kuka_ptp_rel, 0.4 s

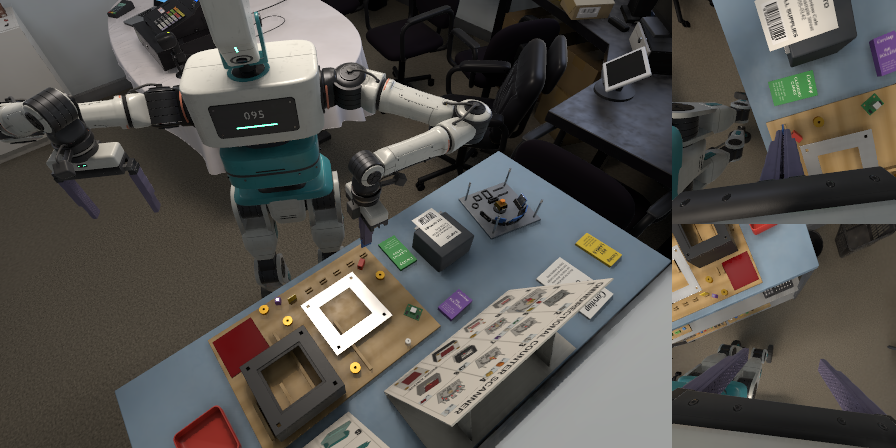R joints 124 68 -89 119 -62 112 -124, 330 -304 306, 0 0 -100, -1 -100 0, 128. L joints 75 64 -77 131 -94 94 -2, 332 239 92, -2 -1 -100, 93 36 -2, 2. Torso joints 396. Base. Camera 947 166 930, -63 0 -78, 9 99 -7

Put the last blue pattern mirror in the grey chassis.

R: PTP_REL {A1 -0.03, A2 0.04, A3 -0.01, A4 -0.03, A5 -0.03, A6 0.00, A7 -0.08}
L: PTP_REL {A1 1.45, A2 14.22, A3 4.42, A4 -2.75, A5 8.03, A6 5.44, A7 -42.98}
L: GRIP(0.0)
